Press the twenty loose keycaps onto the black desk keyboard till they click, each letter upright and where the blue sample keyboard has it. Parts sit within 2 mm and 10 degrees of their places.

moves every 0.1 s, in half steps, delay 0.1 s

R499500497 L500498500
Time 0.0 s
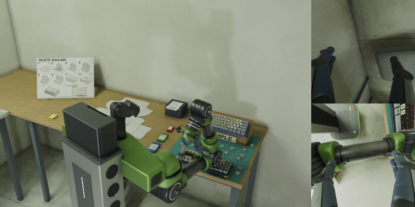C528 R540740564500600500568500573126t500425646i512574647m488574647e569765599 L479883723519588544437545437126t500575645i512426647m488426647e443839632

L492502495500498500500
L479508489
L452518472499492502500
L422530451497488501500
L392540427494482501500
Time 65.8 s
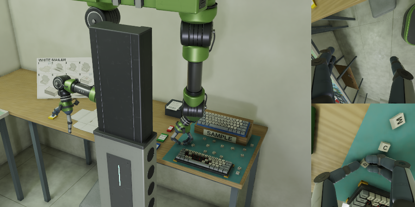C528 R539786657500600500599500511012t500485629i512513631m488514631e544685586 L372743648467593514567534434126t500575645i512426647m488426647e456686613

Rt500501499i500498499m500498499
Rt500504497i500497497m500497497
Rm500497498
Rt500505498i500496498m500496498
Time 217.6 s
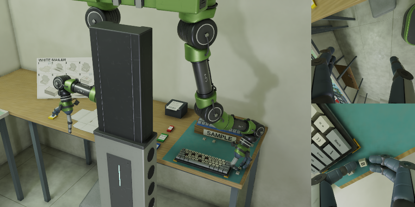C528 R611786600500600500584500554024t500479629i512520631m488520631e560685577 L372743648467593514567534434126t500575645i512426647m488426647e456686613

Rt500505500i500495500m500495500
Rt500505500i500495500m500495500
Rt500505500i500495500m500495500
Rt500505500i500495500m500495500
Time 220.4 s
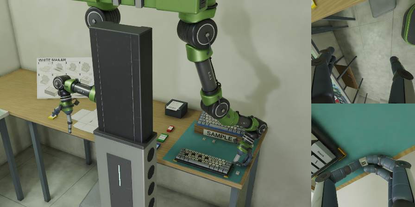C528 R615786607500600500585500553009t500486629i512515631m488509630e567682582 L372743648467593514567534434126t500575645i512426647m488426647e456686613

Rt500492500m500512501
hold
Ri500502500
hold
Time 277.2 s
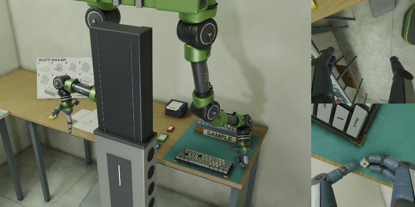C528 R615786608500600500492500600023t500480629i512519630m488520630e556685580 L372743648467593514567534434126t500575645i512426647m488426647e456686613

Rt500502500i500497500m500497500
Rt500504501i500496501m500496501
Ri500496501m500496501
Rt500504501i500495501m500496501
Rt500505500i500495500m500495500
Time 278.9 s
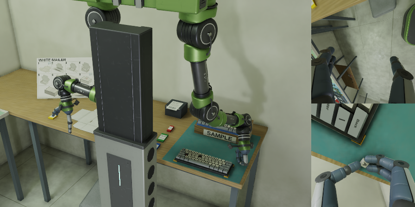C528 R615784608501600500492500600009t500487628i512512631m488514631e555685579 L372743648467593514567534434126t500575645i512426647m488426647e456686613

R407460519502492501500
R376468524504490501500
R355478526504488501500
R344488528506486502500
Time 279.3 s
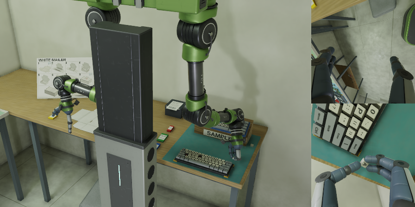C528 R603777611501600501488500599009t500487628i512512631m488514631e545687572 L372743648467593514567534434126t500575645i512426647m488426647e456686613

R341494528506486502500
R340498530505486504500
R340500530505486504500
R340500530505486504500
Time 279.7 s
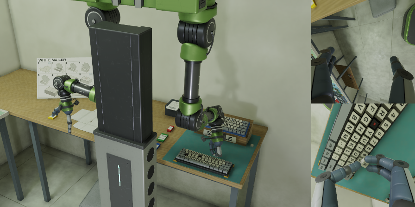C528 R578776616501600503480497598009t500487628i512512631m488514631e537687561 L372743648467593514567534434126t500575645i512426647m488426647e456686613

R350500527505486504500
R362500526505488504500
R393500519
R423500514502494504500
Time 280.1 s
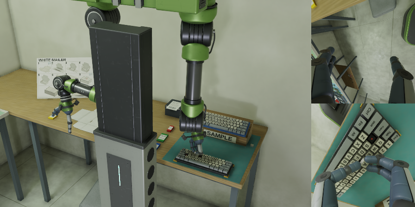C528 R553776621500600505473495596009t500487628i512512631m488514631e539686556 L372743648467593514567534434126t500575645i512426647m488426647e456686613

R455502507
hold
Rt500501500i500498499
hold
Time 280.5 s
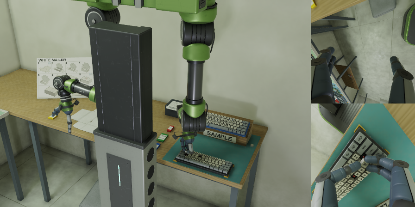C528 R543776623499600506471494595009t500487628i512512631m488514631e541686557 L372743648467593514567534434126t500575645i512426647m488426647e456686613

hold
hold
hold
hold
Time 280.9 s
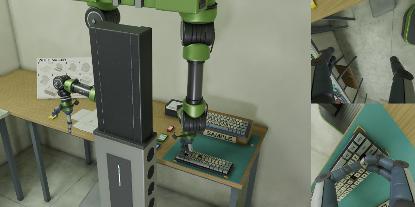C528 R543776623499600506471494595009t500486629i512512631m488513631e541686557 L372743648467593514567534434126t500575645i512426647m488426647e456686613

R503500500
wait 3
R500504500
R500508500502500501500
R499512502
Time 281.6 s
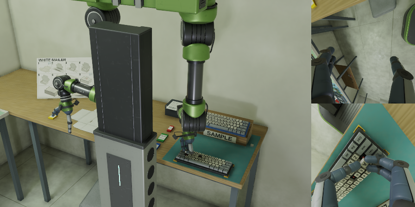C528 R543776624499600506471494595009t500486629i512512631m488513631e541687557 L372743648467593514567534434126t500575645i512426647m488426647e456686613

R500514500
R500512500m500496497
R500510500m500497498
Rt500501500i500499500m500499500
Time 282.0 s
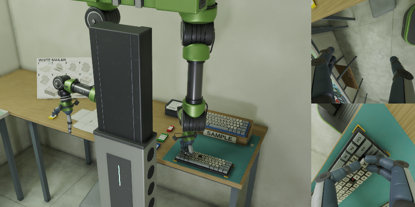C528 R543778624498600507471493595009t500486629i512512631m488513631e541687558 L372743648467593514567534434126t500575645i512426647m488426647e456686613

Rt500499500i500501500m500501500
Rt500498500i500502500m500502500
Rt500496500i500504500m500504500
Rt500496500i500504500m500504500
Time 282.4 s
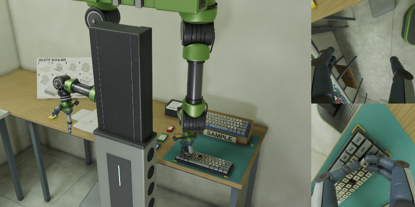C528 R543779624498600507471493595012t500485629i512513631m488515631e541687558 L372743648467593514567534434126t500575645i512426647m488426647e456686613

Ri500505500
hold
hold
R501494498
R501490498
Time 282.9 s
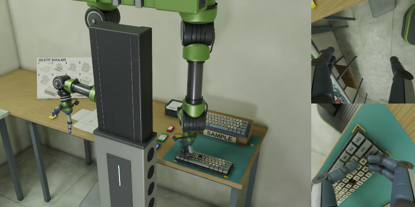C528 R543779624498600507471493595019t500481629i512518631m488518631e541687558 L372743648467593514567534434126t500575645i512426647m488426647e456686613

R500490497
hold
R498496499
R500498500
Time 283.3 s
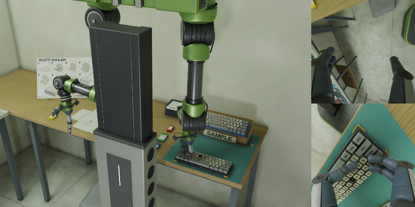C528 R543778624498600507471493595020t500481629i512518631m488518631e541687558 L372743648467593514567534434126t500575645i512426647m488426647e456686613

hold
hold
R497500508503500500500
R495500516504500501500
R494500523
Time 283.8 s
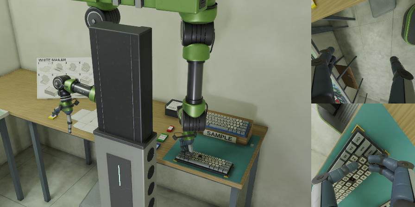C528 R543778624498600507471492595020t500481629i512518631m488518631e541687558 L372743648467593514567534434126t500575645i512426647m488426647e456686613

R492502524503500502500
R495506516503500502500
R497512508
R499512502
